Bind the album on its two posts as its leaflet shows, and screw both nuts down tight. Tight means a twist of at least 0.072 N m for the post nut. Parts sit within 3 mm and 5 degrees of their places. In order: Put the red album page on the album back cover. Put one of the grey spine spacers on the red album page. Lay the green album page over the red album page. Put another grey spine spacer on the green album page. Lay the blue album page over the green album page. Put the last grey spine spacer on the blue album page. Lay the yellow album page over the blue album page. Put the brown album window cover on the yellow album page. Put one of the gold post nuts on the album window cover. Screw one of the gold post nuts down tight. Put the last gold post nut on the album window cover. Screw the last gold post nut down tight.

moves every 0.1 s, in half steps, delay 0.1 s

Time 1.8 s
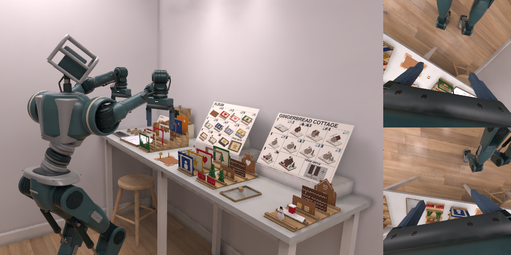C512 R465572589500600500415500553110e451539660 L400572694500600500416500554110e340539731

hold
B501499499
B502496497
B504491494
B506486490
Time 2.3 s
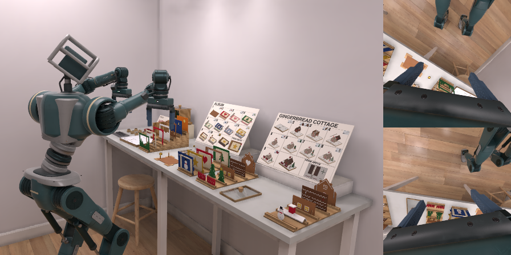C512 R466572588500600500415500553110e451539659 L402572694500600500416500554110e341539731

B509482487
B511478484
B512475482
B513472479
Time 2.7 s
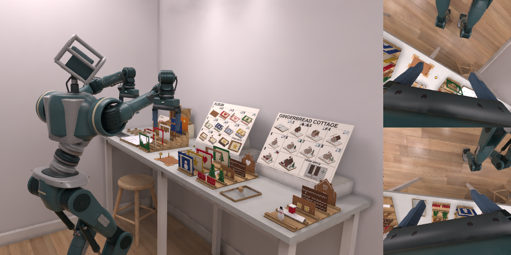C512 R474572582500600500418500557110e461539654 L414572690500600500418500558110e353539730

B514469477
B516466475
B517464475
B517463474
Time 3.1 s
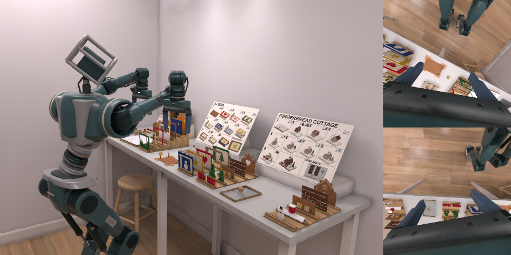C512 R487572569500600500423500563110e482539641 L437572682500600500423500564110e381539726

B517463473
B517462472
B518462472
B517463473
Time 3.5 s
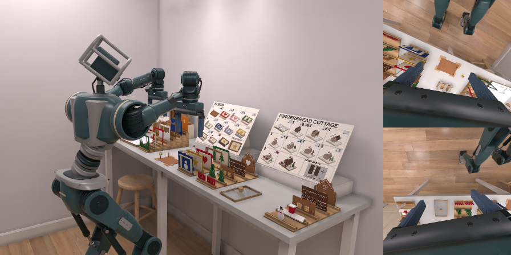C512 R499572556500600500428500569110e496539631 L457572673500600500428500570110e401539722

B516465474
B515467476
B515469478
B514472479
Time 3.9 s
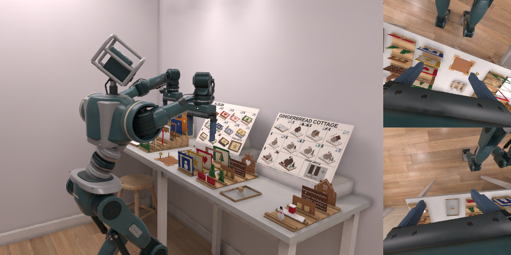C512 R511572541500600500434500575110e517539613 L479572660500600500434500575110e431539713

B512475482
B510479485
B508482487
B506487490
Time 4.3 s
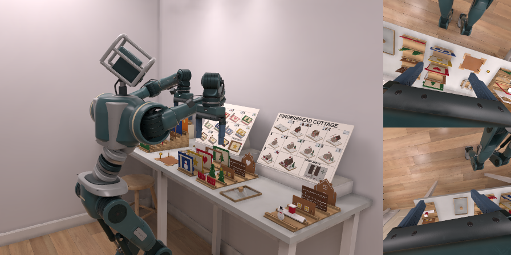C512 R517572531500600500438500578110e527539603 L491572652500600500438500579110e446539707

B504491493
B502496497
hold
hold
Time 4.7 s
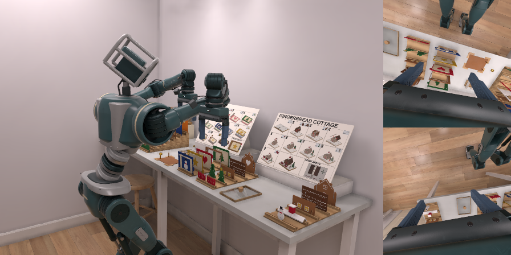C512 R518572529500600500438500579110e529539601 L494572650500600500439500579110e449539706

hold
hold
hold
L500502502500494500500
L499502504500488500500e491488504
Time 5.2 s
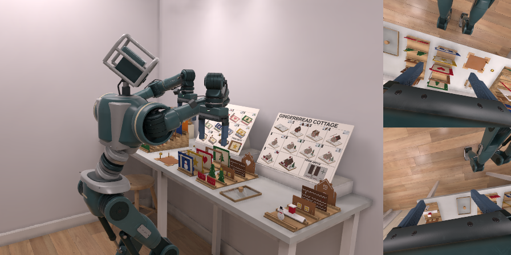C512 R518572529500600500438500579110e529539601 L494572650500600500438500578110e449539706

L496502507500482500500
L496504507500478500500
L496504511500470500500
L495504513500464500500
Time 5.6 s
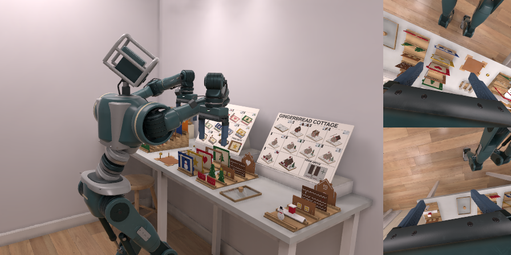C512 R518572529500600500438500579110e529539601 L493572652500600500425500566110e447537707

L495506513500462500500
L495508513500462500500
L495506513500462500500
L495504513500462500500
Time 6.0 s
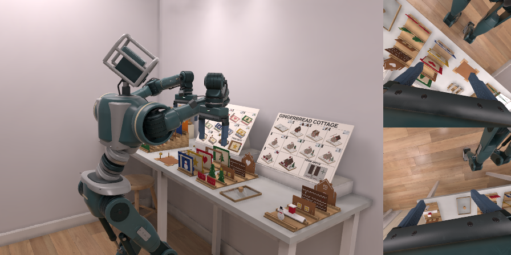C512 R518572529500600500438500579110e529539601 L492574655500600500409500542110e444537710

L495504513500464500500
L495506513500464500500
L495508513500462500500
L495508513500462500500e484492509
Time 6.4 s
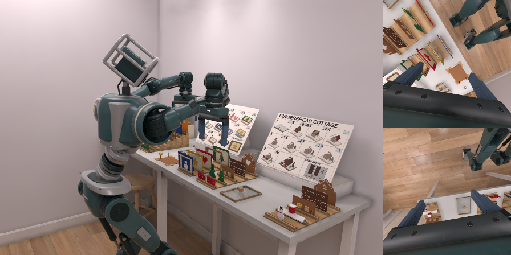C512 R518572529500600500438500579110e529539601 L491575658500600500401500515110e442536712

L495506515500464500500e484490509
L495506515500464500500
L497506516500462500500
L497506514500462500500
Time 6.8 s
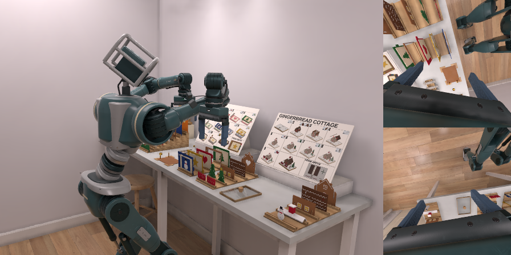C512 R518572529500600500438500579110e529539601 L490577661500600500401500486110e439535714

L495504513500464500500
L493506515500464500500
L493506515500462500500
L495508513500462500500
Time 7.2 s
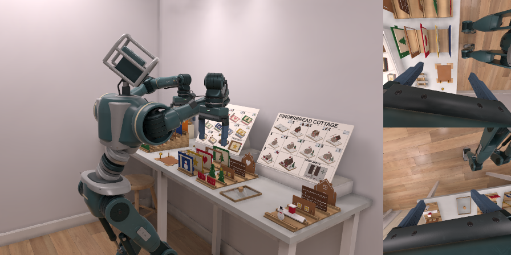C512 R518572529500600500438500579110e529539601 L489578664500600500409500458110e436534716

L497506514500464500500
L497506514500462500500
L495506513500462500500
L495506513500462500500
